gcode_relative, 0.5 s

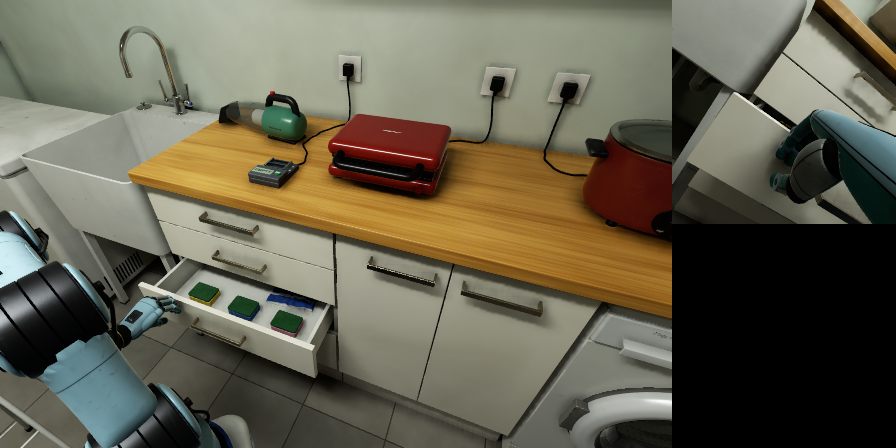R 814 63 74, 40 -41 -82, 58 -58 57, 21, tips 18 36 148, 25 75 149, 5 74 148, -15 76 144, -33 79 130. Camera -63 -197 1000, 73 -29 -62, -38 -92 -2

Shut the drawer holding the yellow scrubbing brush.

G91 G1 X61.6 Y-62.8 Z0.9 A0.0 B0.0 C0.0 S25.4
M100 (middle) -0.2 1.4 1.1
